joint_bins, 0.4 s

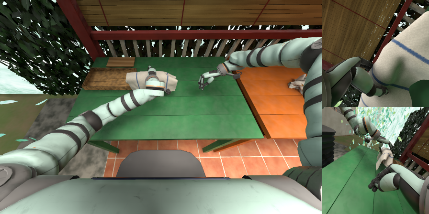R joints 96 52 -133 65 -147 -76 -71, 500 -230 143, -36 22 -91, 27 95 13, 0, tips 12 52 98, 17 33 102, 4 34 100. L joints 47 18 -51 99 13 -108 92, 559 59 169, 48 28 -83, -87 1 -50, 54, tips 14 -8 105, 18 -76 106, 3 -75 106. Torso joints 294. Base. Head 0 55. Camera 105 -1 607, 51 0 -86, 0 -100 0

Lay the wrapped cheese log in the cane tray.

128 128 128 128 128 128 128 0 128 128 128 128 128 128 128 128 128 137 153 129 116 134 160 121 124 128 128 128 128 129 128 128 128 128 128 128 128 128 128 128
